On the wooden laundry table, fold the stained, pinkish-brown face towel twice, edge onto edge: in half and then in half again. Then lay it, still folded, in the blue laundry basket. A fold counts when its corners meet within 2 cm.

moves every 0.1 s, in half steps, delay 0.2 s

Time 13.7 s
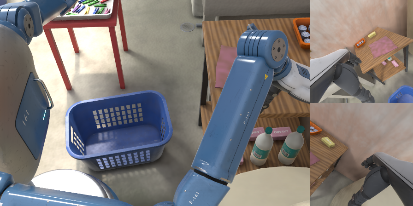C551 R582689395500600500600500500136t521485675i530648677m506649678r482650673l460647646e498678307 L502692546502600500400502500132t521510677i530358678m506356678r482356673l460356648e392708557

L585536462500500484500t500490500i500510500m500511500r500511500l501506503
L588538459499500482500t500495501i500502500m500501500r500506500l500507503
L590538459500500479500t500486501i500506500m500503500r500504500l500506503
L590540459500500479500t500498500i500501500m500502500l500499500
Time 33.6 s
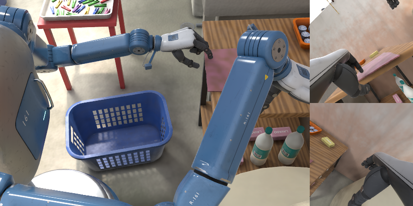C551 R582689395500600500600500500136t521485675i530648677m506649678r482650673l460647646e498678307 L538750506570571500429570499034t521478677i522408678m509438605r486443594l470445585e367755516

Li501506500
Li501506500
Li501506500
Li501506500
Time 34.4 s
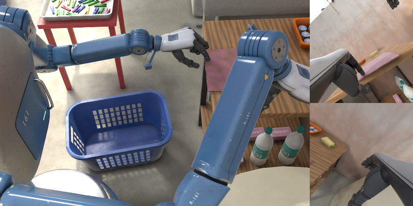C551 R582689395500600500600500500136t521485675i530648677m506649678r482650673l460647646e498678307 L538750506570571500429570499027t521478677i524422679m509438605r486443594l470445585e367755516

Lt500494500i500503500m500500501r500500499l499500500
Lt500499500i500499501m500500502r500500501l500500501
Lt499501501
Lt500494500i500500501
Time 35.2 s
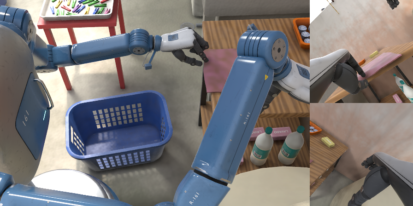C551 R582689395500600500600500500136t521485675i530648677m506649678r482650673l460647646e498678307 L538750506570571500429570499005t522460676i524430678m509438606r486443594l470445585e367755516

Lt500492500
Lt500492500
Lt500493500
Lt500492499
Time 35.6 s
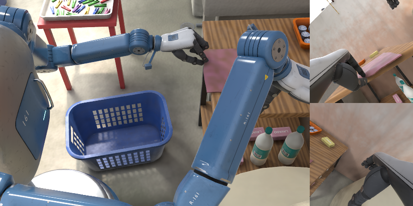C551 R582689395500600500600500500136t521485675i530648677m506649678r482650673l460647646e498678307 L538750506570571500429570499000t522452677i524430678m509438606r486443594l470445585e367755516

Lt500492499
Lt500492499
Lt500492499i500501500
Lt501489497i502510497m500500498r500500499l501500499
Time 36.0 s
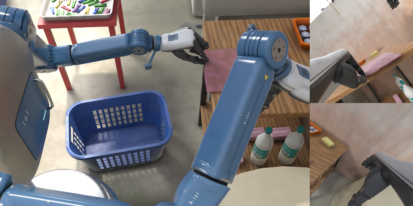C551 R582689395500600500600500500136t521485675i530648677m506649678r482650673l460647646e498678307 L538750506570571500429570499000t521447677i524428678m509438606r486443594l470445585e367755516

Lt502480493i504520492m500501495r500500496l501500496
Lt503471488i505528487
Lm500500495r500500496l501499496
Lm500500495r500500496l501499496
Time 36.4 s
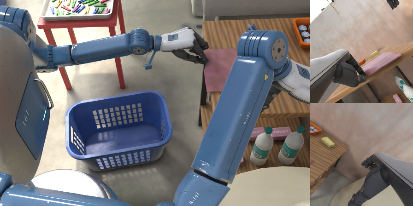C551 R582689395500600500600500500136t521485675i530648677m506649678r482650673l460647646e498678307 L538750506570571500429570499000t522444677i527429678m509439602r486443591l470445582e367755516

Lr500500496
Lm500500496r500499496l500499497
Lm500500496r500499496l500499497
L502484499503500503500m500500496r499499496l500499497
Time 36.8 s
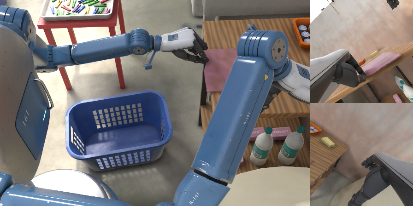C551 R582689395500600500600500500136t521485675i530648677m506649678r482650673l460647646e498678307 L538750506570571500429570499000t520443677i524429678m509439597r486443586l470443578e367755516

L507464502506500507500m500500496r499499496l500499497
L513452503508500508500m500499497l500499497
L513454503507500509500t504473489m500499497r500498498l500499498
L508468500m500498498l500499499
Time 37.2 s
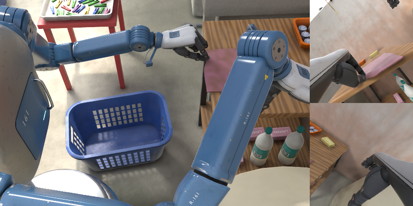C551 R582689395500600500600500500136t521485675i530648677m506649678r482650673l460647646e498678307 L539746507568573502427568501000t520443677i524429678m509439592r486442581l469442574e369754518

Lr500498499
Lr499498499
hold
hold
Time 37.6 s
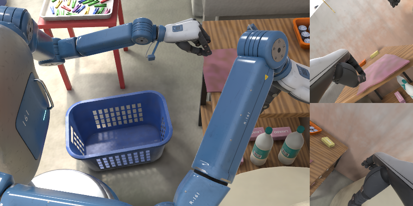C551 R582689395500600500600500500136t521485675i530648677m506649678r482650673l460647646e499678307 L541741507566575504425566502000t520443677i524429678m509437589r486440580l469441572e374751523

Lt503481493i503516493m500499499r500499499l500500499
Lt503487495i502510496m500499497r500499497l500499497
L499500498t502492497i501505498m500499496
Lt501498498i499501499m500499498r500498498l500499499
L499500498t500498499i499501500m500501503r500500503l501501503
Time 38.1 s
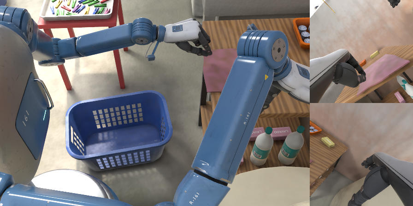C551 R582689395500600500600500500136t521485675i530648677m506649678r482650673l460647646e498678307 L541741507566575504425566502000t521442676i526427678m509436587r486439578l468440570e374751522

Lt500498499m500502507r500502505l501502505
Li500502499m500502508r500503506l501503505
L493502498t501499499i500500499
L482506497499500496500t501508500i499490501m500501506r501502504l501502503
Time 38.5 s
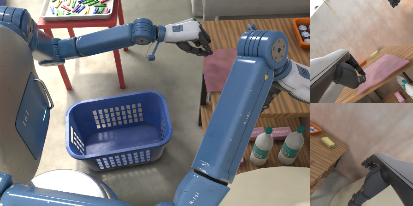C551 R582689395500600500600500500136t521485675i530648677m506649678r482650673l460647646e498678307 L541741507566575504425566502000t520444676i524426679m509437591r486440581l469441573e374751522

L472510497496502493500t501520501i498479502m500500508r501504505l501503505
L466514497496502493500t500524501i497477501m500500509r500502509l501502508
L468518496496500493500t500517500i498481500m500500507
L476524496t500507500i499491499m500500503r499499505l501499504
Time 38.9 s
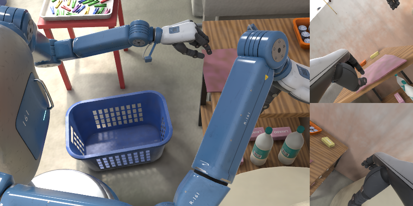C551 R582689395500600500600500500136t521485675i530648677m506649678r482650673l460647646e498678307 L537743507568573502427568501010t521456676i523412680m509438600r487444587l469445579e370752521

L485530498497500497500m500500502
L494532500i499499499
L499534498500500500500t500499500
L508528498
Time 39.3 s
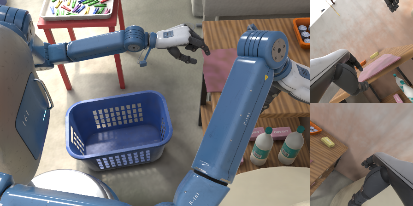C551 R582689395500600500600500500136t521485675i530648677m506649678r482650673l460647646e498678307 L533747506571571500429571500028t521468677i522399679m509438605r486443593l470444584e363753518

L514522498
L522510498
L522502498
L514498498
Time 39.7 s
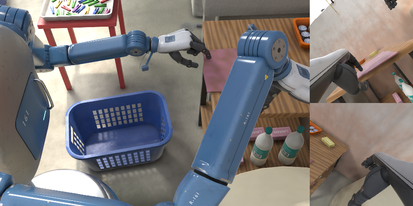C551 R582689395500600500600500500136t521485675i530648677m506649678r482650673l460647646e498678307 L536753506571571501429571500028t521467677i521399678m509438606r486443594l470444584e363754516

hold
L498498499
hold
Lt500499500
hold
L498506499
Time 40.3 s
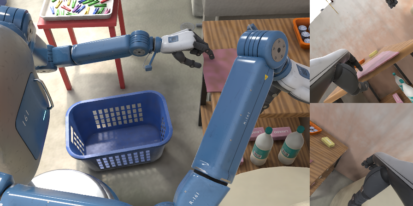C551 R582689395500600500600500500136t521485675i530648677m506649678r482650673l460647646e498678307 L538753506570571501429570500028t521467677i521399678m509438606r486443594l470444584e367755516

L498516499
L498520499
L498518499
L498512499
Li500502500
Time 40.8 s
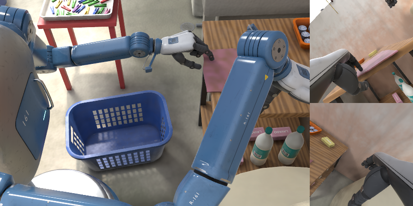C551 R582689395500600500600500500136t521485675i530648677m506649678r482650673l460647646e498678307 L538755506571571501429571500027t521466677i521399678m509438606r486443594l470444584e366755515

L496506499i500504500
L489506499i500505499
L485506500i500506499
L484506500i501508499
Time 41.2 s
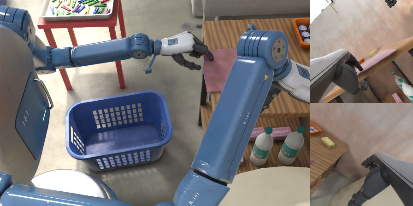C551 R582689395500600500600500500136t521485675i530648677m506649678r482650673l460647646e498678307 L538756506571570501430571500028t521466677i521397679m509438606r486443594l470444584e365755515

L487504499i501509499
Li501511499
L496500499i501512498
L498492499
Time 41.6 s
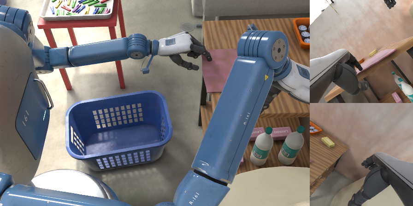C551 R582689395500600500600500500136t521485675i530648677m506649678r482650673l460647646e498678307 L535756506571570501430571500028t521466677i521396679m509438606r486443594l470444584e363755515

L502486499i501511498
L508484500i501509499
L512488499i500504499
L514492498i500497501
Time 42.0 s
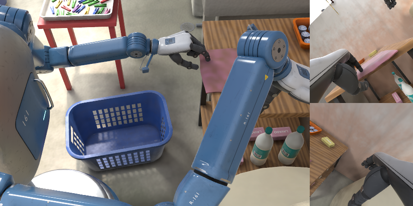C551 R582689395500600500600500500136t521485675i530648677m506649678r482650673l460647646e498678307 L535754506571571501429571500024t521466677i522405677m509438606r486443594l470444584e363755515

L510496497i499493501
Li499493501
R498500499
hold
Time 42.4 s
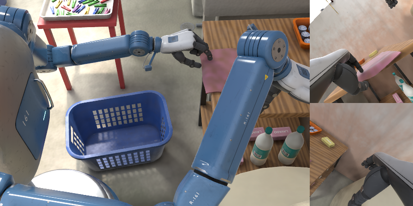C551 R582689395500600500600500500136t521485675i530648677m506649678r482650673l460647646e498678307 L538753506570571501429570500023t521466677i522405678m509438606r486443594l470444584e367755516

hold
hold
L499504498t500502500i500498500
L500506500t500505500i500494500
L502508499t500506500i500494500
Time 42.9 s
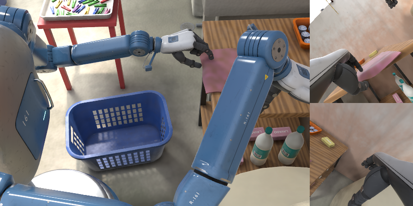C551 R582689395500600500600500500136t521485675i530648677m506649678r482650673l460647646e498678307 L538753506570571501429570500025t521466677i521402678m509438606r486443594l470444584e367755516

L506504498
L510502497
L514500498
L516500500
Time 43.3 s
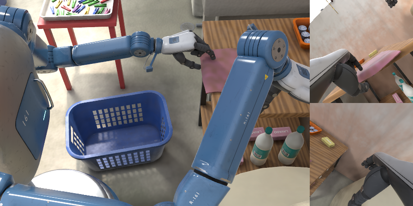C551 R582689395500600500600500500136t521485675i530648677m506649678r482650673l460647646e498678307 L539754506571571501429571500034t521472677i522395678m509438606r486443594l470444584e367755516

L514498498
L508492498
L504486499
L500482500
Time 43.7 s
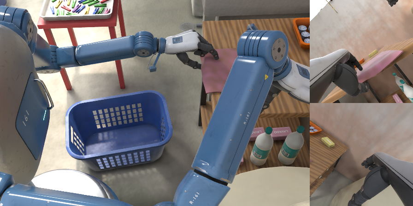C551 R582689395500600500600500500136t521485675i530648677m506649678r482650673l460647646e499678307 L543754506570571501429570500034t521472677i522395678m509438606r486443594l470444584e371755516

L499482498
L498484499
L499486498
hold
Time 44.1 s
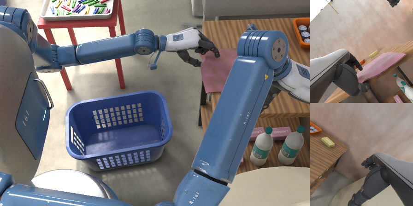C551 R582689395500600500600500500136t521485675i530648677m506649678r482650673l460647646e499678307 L543751506570571501429570500034t521472677i522395678m509438606r486443594l470444584e372755517

hold
L498500499
hold
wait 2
L496502499t501495500i500503500
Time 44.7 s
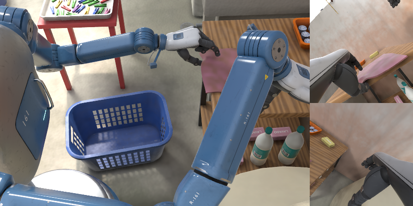C551 R582689395500600500600500500136t521485675i530648677m506649678r482650673l460647646e498678307 L543749506570571501429570500034t521472677i522395678m509438606r486443594l470444584e372755517

L491502498t501493500i500504500
L489504499i500504500
L489504499t500496500i500504500
L491504498t500496500i500504500
L493502498i499504500
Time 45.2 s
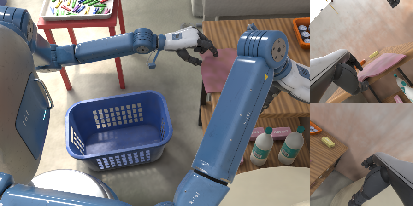C551 R582689395500600500600500500136t521485675i530648677m506649678r482650673l460647646e498678307 L542750506570571501429570500026t522466677i522399678m509438606r486443594l470444584e371755517

L493502498t499496500i499504500
L493502498t499496500i499504500
L491502498i500505500
L492502500t500496500i500505500
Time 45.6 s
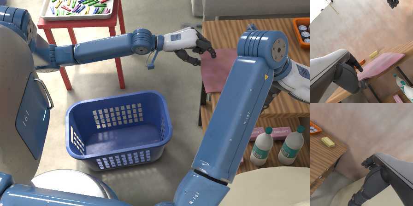C551 R582689395500600500600500500136t521485675i530648677m506649678r482650673l460647646e498678307 L541750506571571501429571500020t521462677i521403678m509438606r486443594l470444584e370755517

L494502500t500496500i500505500
L494502500t500496500i500505500
L493502498t500496500i500505500
L493502498t500496500i501505500
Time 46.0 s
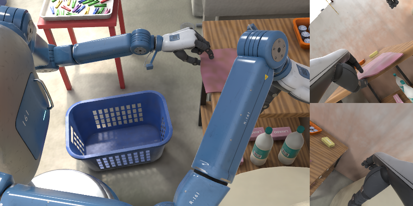C551 R582689395500600500600500500136t521485675i530648677m506649678r482650673l460647646e498678307 L539751506571571501429571500012t521457677i521409678m509438606r486443594l470444584e368755517

L495502497t500496500i501505500
L496502499t500496500i501505500
Lt500496500i500505500
Lt500496500i500505500
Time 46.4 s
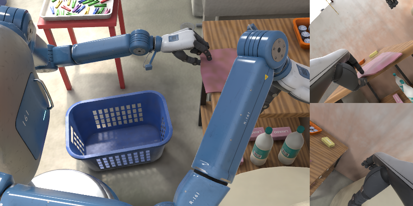C551 R582689395500600500600500500136t521485675i530648677m506649678r482650673l460647646e498678307 L539752506570571501429570500004t521452677i522415678m509438606r486443594l470444584e367755516

Lt500496500i501505500
Lt500496500i501506500
Lt500495500i501507500
Lt500495500i501508499
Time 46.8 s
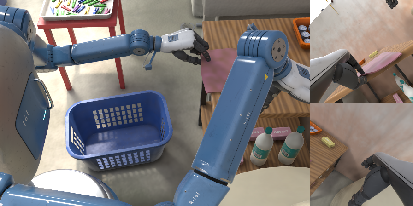C551 R582689395500600500600500500136t521485675i530648677m506649678r482650673l460647646e498678307 L538752506571571501429571500000t522447677i523420679m509438606r486443594l470444584e367754516

Lt499494500i500503499
Lt500492499
Lt501491497i502512496m500500499
Lt502483493i504524492m500501495r500499496l500500497
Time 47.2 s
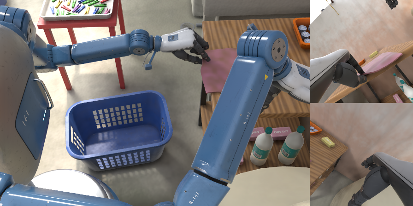C551 R582689395500600500600500500136t521485675i530648677m506649678r482650673l460647646e498678307 L538751506571571501429571500000t521445678i523421680m509438606r486443594l470444584e367754516

Lt503475489i506533487r500500496l501500496
Lt503472489i506533487m500500495r500500496
Lm500500495r500500496l501499496
Lr500500496
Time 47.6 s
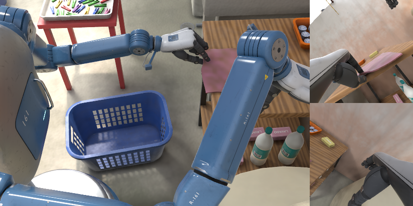C551 R582689395500600500600500500136t521485675i530648677m506649678r482650673l460647646e498678307 L538751506571571501429571500000t521445677i523423679m509439601r486443590l470444581e367754516

Lm500500496r500499496l501499497
Lm500500496r500499496l500499497
Lm500500496r500499496l500499497
Lm500500496r500499496l500499497
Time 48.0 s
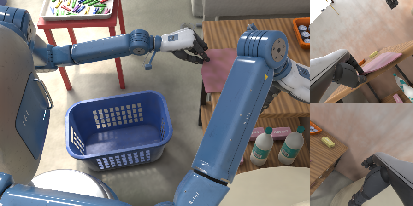C551 R582689395500600500600500500136t521485675i530648677m506649678r482650673l460647646e498678307 L538751506571571501429571500000t521446677i523424679m509438596r486443586l470443577e367754516

Lm500499496l500499497
Lr499498498
Lm500498498r499498498l500499498
Ll500499499
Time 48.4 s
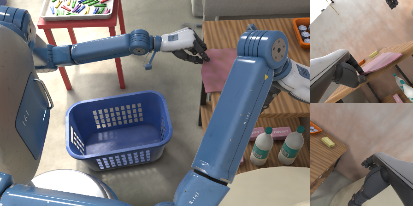C551 R582689395500600500600500500136t521485675i530648677m506649678r482650673l460647646e498678307 L538751506571571501429571500000t521446677i523424679m509438591r486442581l469442573e367754516

Lm500499499r500498499
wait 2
L501486498503494503500
L504464499507490504500
L515438502510494508500
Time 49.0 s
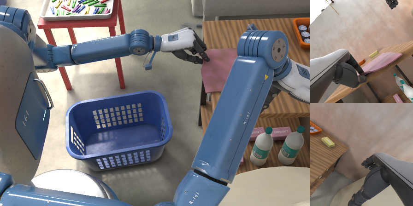C551 R582689395500600500600500500136t521485675i530648677m506649678r482650673l460647646e498678307 L538751506571571501429571500000t521446677i523424679m509436589r486439580l469440572e367754516

L528424505511502511500
L547418506509508516500
L564424505507514519500
L572438507503520520500
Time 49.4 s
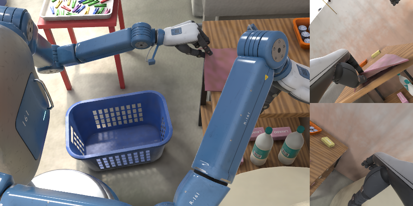C551 R582689395500600500600500500136t521485675i530648677m506649678r482650673l460647646e499678307 L541741507567574507426567501000t521445677i523424679m509436589r486439580l469440572e375754518

L575454508500522523500
L572470507496522522500
L571480508491518521500e597422542
L572494505489514522500e602472495
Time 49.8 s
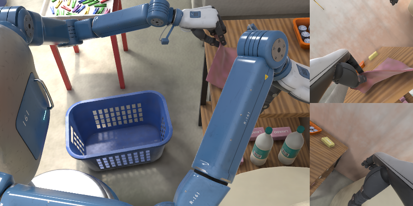C551 R582689395500600500600500500136t521485675i530648677m506649678r482650673l460647646e499678307 L555729508556583503417555513000t522445677i523425679m509436589r486439580l469440572e397735539

L577508502490510524500e618518447
L584524496490506524500e627534419
L583540494490502525500e619516426
L578552495492498525500
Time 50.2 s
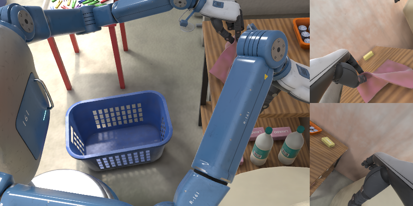C551 R582689395500600500600500500136t521485675i530648677m506649678r482650673l460647646e499678307 L569728510540591493411541518000t522445677i523425679m509436589r486439580l469440572e419727540

L562554498499494527500
L545552498504488528500
L529542500507484527500
L516534500509484525500
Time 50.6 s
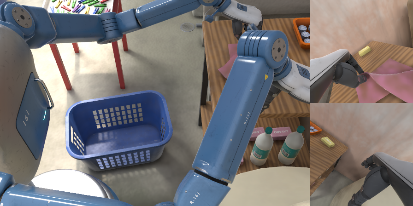C551 R582689395500600500600500500136t521485675i530648677m506649678r482650673l460647646e498678307 L584738510521597488404523517000t521446677i523425679m509436589r486439580l469440572e441726529

L511524501509488518500
L508518498508492512500
L503510497506496507500
hold
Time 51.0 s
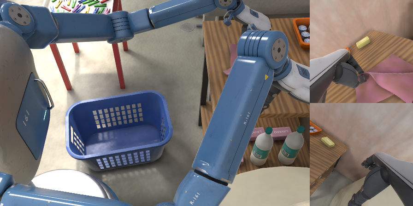C551 R582689395500600500600500500136t521485675i530648677m506649678r482650673l460647646e498678307 L588745511504600493400505508000t521445677i523425679m509436589r486439580l469440572e452721524

hold
L498498499
hold
hold
